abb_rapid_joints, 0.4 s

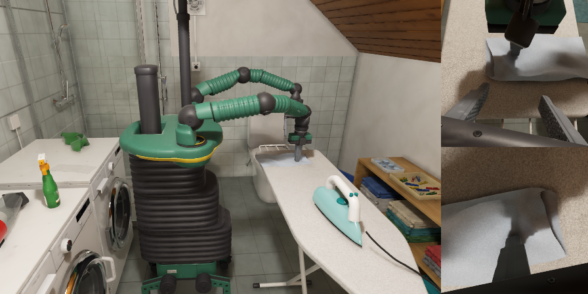R joints 1 76 53 55 -54 69 -51, 607 15 893, 0 3 -100, 100 7 0, 0. L joints 25 66 43 56 -11 73 -99, 617 143 987, -9 -47 -88, -98 19 0, 80. Torso joints 690. Base. Camera 123 -1332 1524, 5 92 -38, 100 -5 0
T_ROB_R: MoveAbsJ [1.2,76.1,52.9,55.0,-53.9,68.8,-51.4], vmax, fine, tool0;
T_ROB_R: g_MoveTo 0.0;
T_ROB_L: MoveAbsJ [24.9,65.9,42.5,55.5,-10.9,73.3,-99.0], vmax, fine, tool0;
T_ROB_L: g_MoveTo 79.6;
Set_torso [690.0];
Set_base [0.0,0.0,0.0];

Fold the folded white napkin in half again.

T_ROB_R: MoveAbsJ [1.2,76.3,52.9,54.8,-53.9,68.6,-51.5], vmax, fine, tool0;
T_ROB_R: g_MoveTo 0.3;
T_ROB_L: MoveAbsJ [18.7,68.6,40.7,57.4,-8.8,60.4,-86.8], vmax, fine, tool0;
T_ROB_L: g_MoveTo 12.8;
